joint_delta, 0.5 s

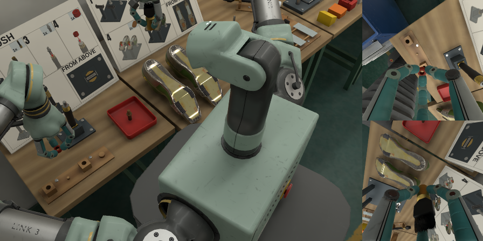R joints 131 49 -123 92 -100 109 -165, 495 -345 240, 0 0 -100, 96 -28 1, 21, tips 0 -16 147, 15 9 146, -18 10 147. L joints 95 28 -85 104 -124 118 24, 471 98 133, 0 0 -100, 97 -23 0, 14, tips 0 14 146, 14 -8 146, -12 -7 146. Torso joints 334. Base. Camera -93 349 895, 36 -51 -78, -83 -56 -1

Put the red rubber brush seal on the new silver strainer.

R500500500500500500500485t499502499i494500498m510495496 L571411493356535533433486t500497499i495503498m505503498
